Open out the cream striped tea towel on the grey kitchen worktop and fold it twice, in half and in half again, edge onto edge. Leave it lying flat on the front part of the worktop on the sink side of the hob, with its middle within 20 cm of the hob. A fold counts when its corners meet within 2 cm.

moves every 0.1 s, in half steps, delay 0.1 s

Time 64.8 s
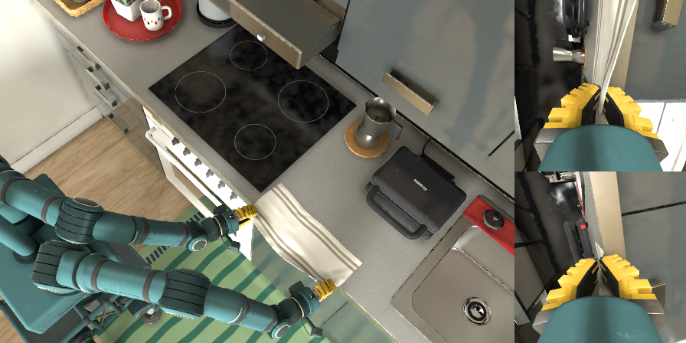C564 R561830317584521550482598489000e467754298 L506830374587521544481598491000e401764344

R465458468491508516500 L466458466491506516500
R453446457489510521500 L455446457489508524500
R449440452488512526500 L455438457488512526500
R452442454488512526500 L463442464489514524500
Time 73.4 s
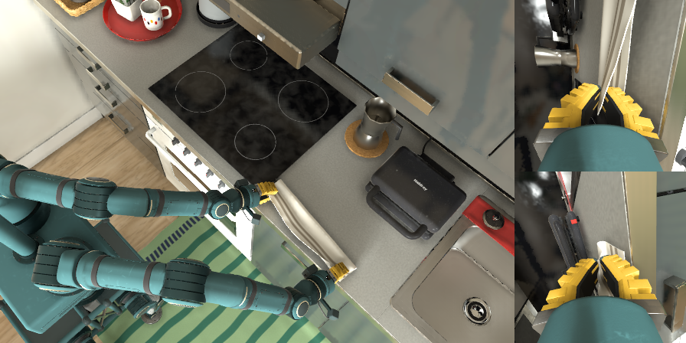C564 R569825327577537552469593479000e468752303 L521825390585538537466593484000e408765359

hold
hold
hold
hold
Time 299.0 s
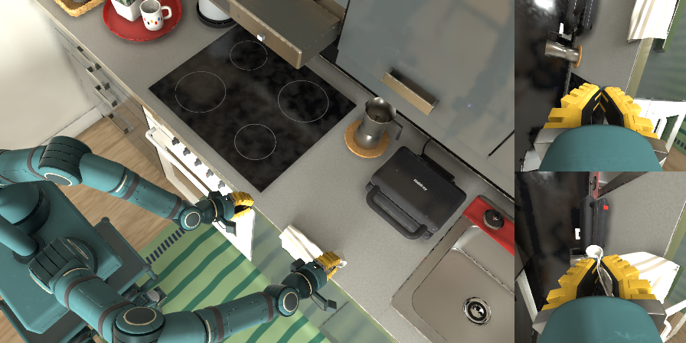C564 R558795324575537555486590459000e448739274 L503810374584542534470589464000e398736370

R516560483519510515500e519550485 L508500502523512512500
R507532490511506508500e511528492 L504500500514506508500
Re504510497
R500502500
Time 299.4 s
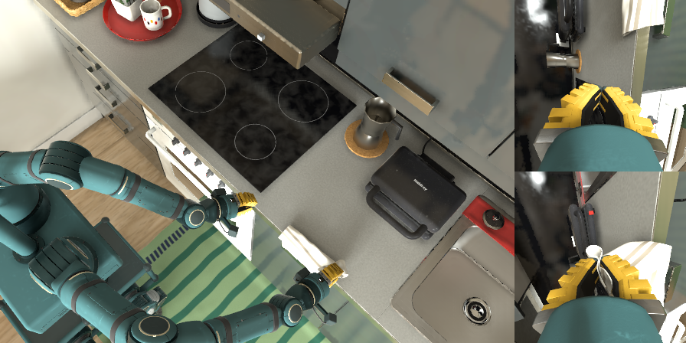C564 R561806321574537555475592470000e452750271 L505810374583544534461590480000e398737368

R500500500
hold
hold
hold
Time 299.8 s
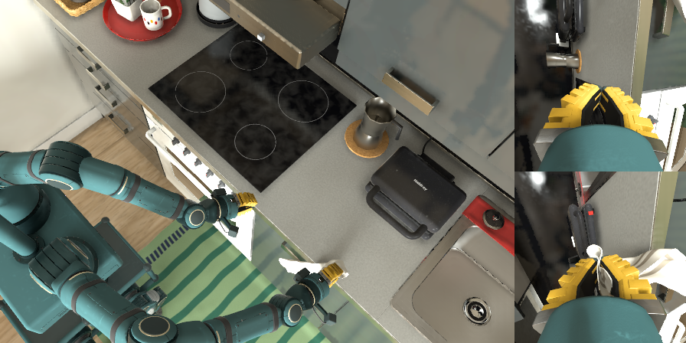C564 R561806321574538555475592470000e452750271 L505810374583544534461590480000e398737367

hold
hold
hold
hold
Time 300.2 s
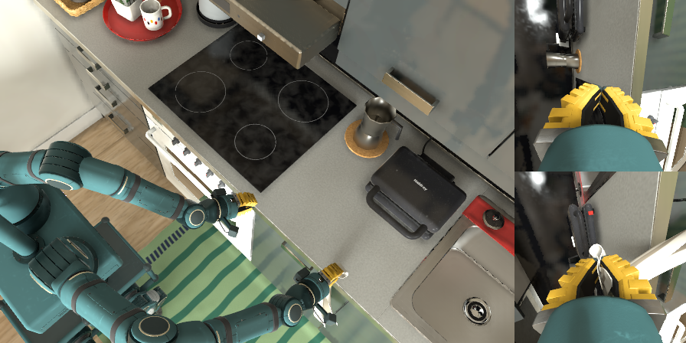C564 R561806321574538555475592470000e452750271 L504810374583544534461590480000e398737367

hold
hold
hold
hold
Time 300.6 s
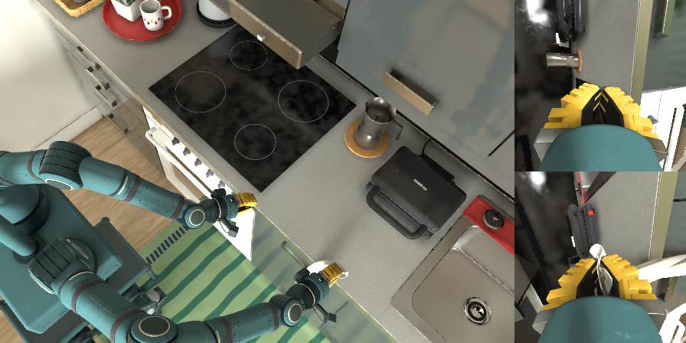C564 R561806321574538555475592470000e452750271 L504810374583544534461590480000e398737367

hold
hold
hold
hold
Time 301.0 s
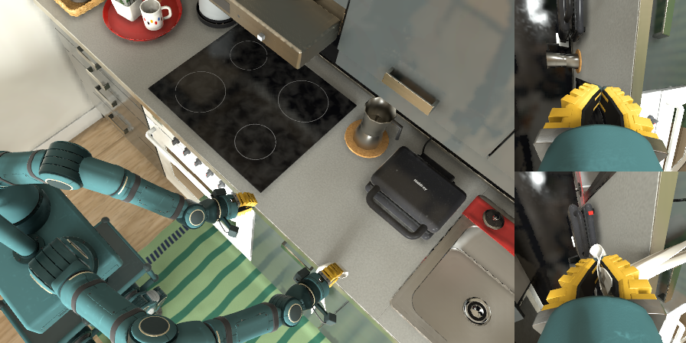C564 R561806321574538555475592470000e452750271 L504810374583544534461590480000e398737367

hold
hold
hold
hold
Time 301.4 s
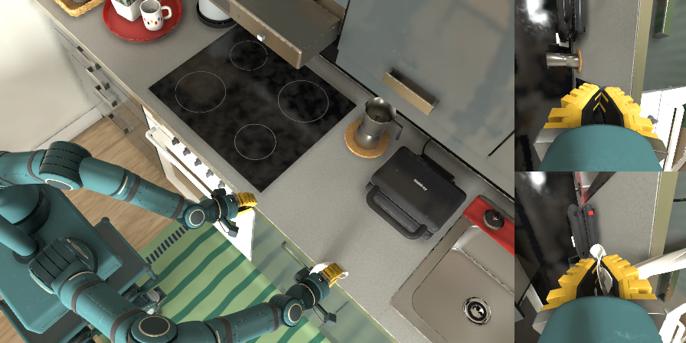C564 R561806321574538555475592470000e452750271 L504810374583544534461590480000e398737367

hold
hold
hold
hold
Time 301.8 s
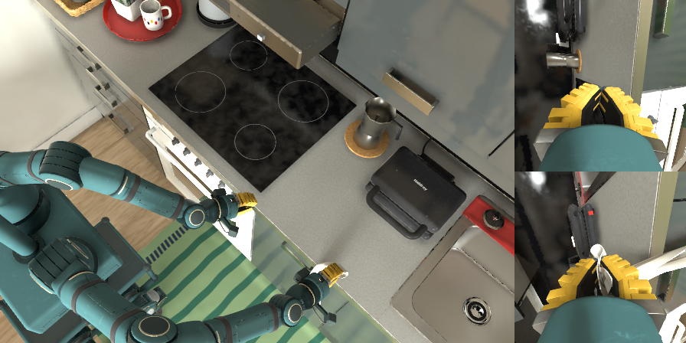C564 R561806321574538555475592470000e452750271 L504810374583544534461590480000e398737367

hold
hold
hold
hold
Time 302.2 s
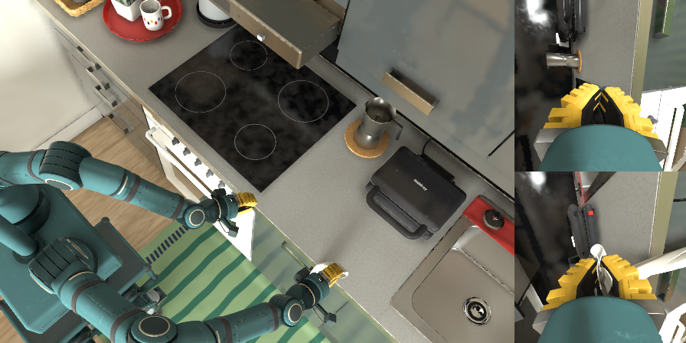C564 R561806321574538555475592470000e452750271 L504810374583544534461590480000e398737367

hold
hold
hold
hold
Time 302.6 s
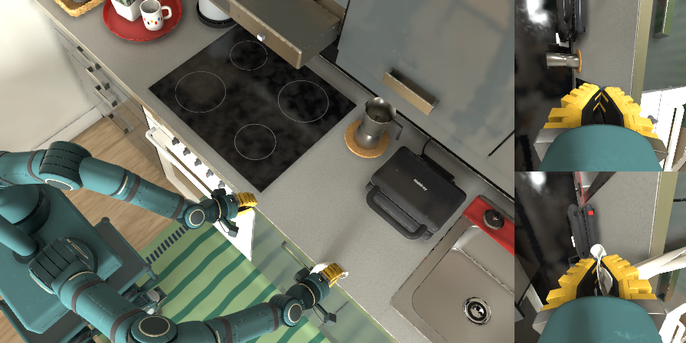C564 R561806321574538555475592470000e452750271 L504810374583544534461590480000e398737367

hold
hold
hold
hold
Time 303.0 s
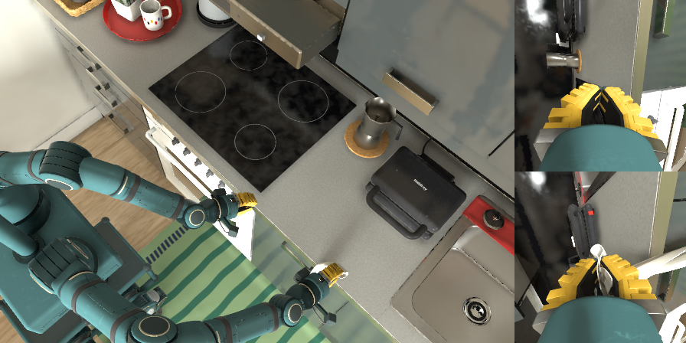C564 R561806321574538555475592470000e452750271 L504810374583544534461590480000e398737367

hold
hold
hold
hold
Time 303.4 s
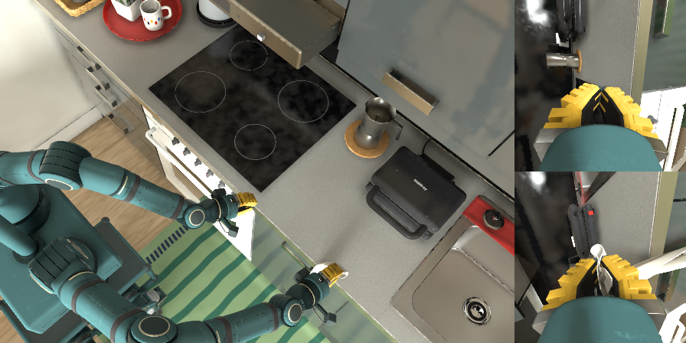C564 R561806321574538555475592470000e452750271 L504810374583544534461590480000e398737367

hold
hold
hold
hold
hold
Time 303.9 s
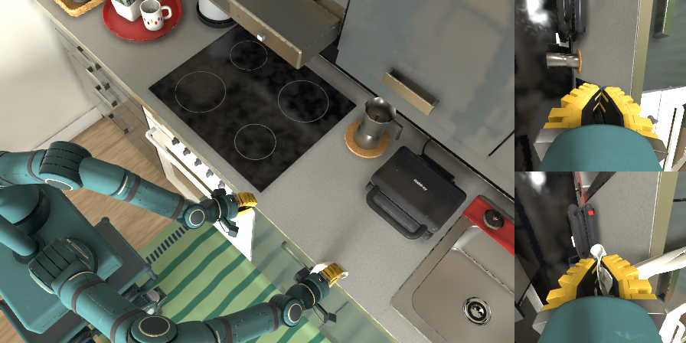C564 R561806321574538555475592470000e452750271 L504810374583544534461590480000e398737367

hold
hold
hold
hold
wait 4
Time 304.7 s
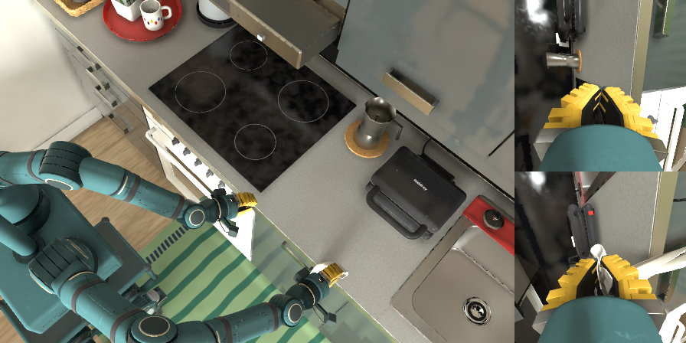C564 R561806321574538555475592470000e452750271 L504810374583544534461590480000e398737367

hold
hold
hold
hold
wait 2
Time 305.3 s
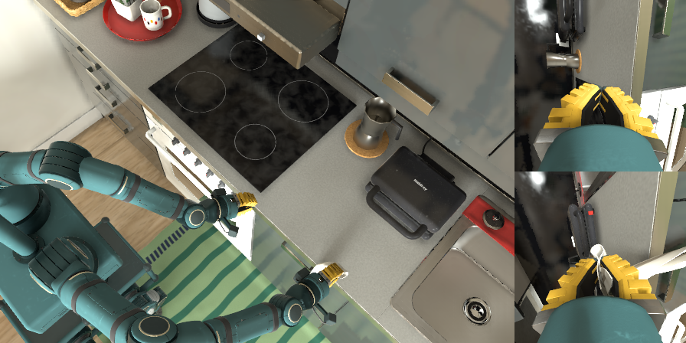C564 R561806321574538555475592470000e452750271 L504810374583544534461590480000e398737367

hold
hold
hold
hold
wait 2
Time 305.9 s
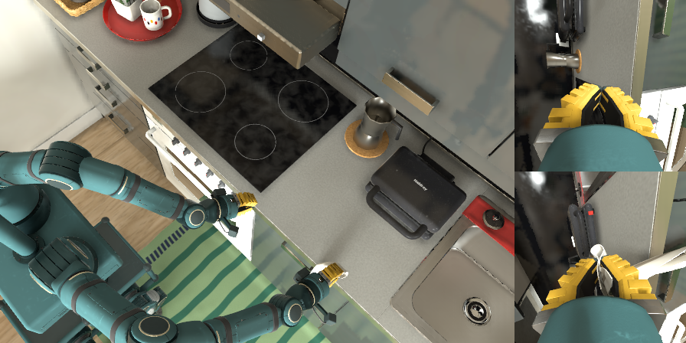C564 R561806321574538555475592470000e452750271 L504810374583544534461590480000e398737367

hold
hold
hold
hold
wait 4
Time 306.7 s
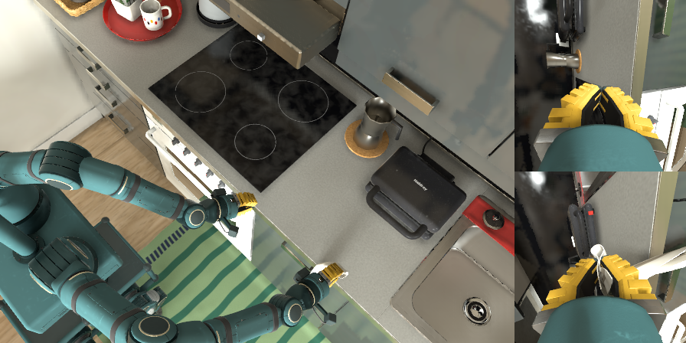C564 R561806321574538555475592470000e452750271 L504810374583544534461590480000e398737367

hold
hold
hold
hold
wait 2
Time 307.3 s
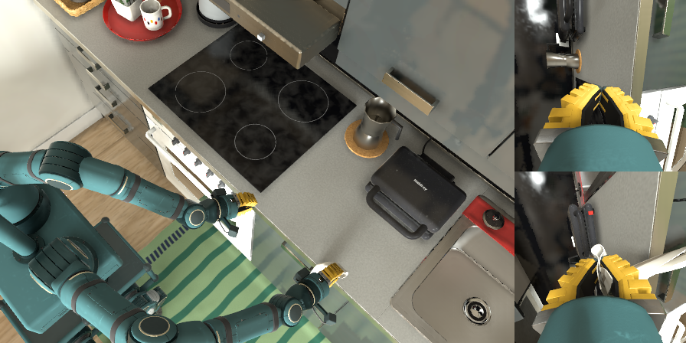C564 R561806321574538555475592470000e452750271 L504810374583544534461590480000e398737367

R497494501498498499500 L496500500498500499540
R493488501496498498500 L493500501495498497540
R490478501493498496500 L488500501491496495540
R487472500492496494500 L487502500489496494540
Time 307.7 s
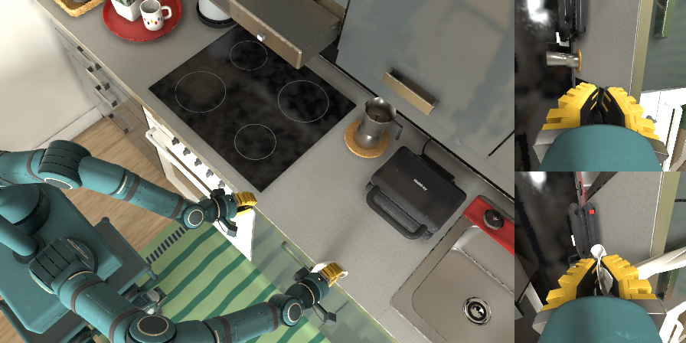C564 R560805321574538555477592469000e452749271 L504810374583544534462590478018e398736368

R484462500490494490500 L482502499486494492519
R479456500488494489500 L478502499485492490500
R475446505484492487500 L473502499482490488500
R469440506480492487500 L470504500477488488500
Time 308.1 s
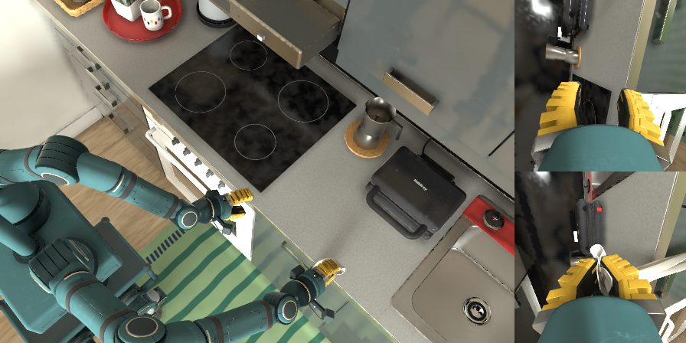C564 R556797321575537555484591461000e448744270 L500810374585542533469589467052e397734369

R467434512477490483500 L468504501474488486500
R461430518475490482500 L466504500471488482500e492486514
R458426523475488480500 L467506498469488481500
R458424527475488480500 L467506498469488481500
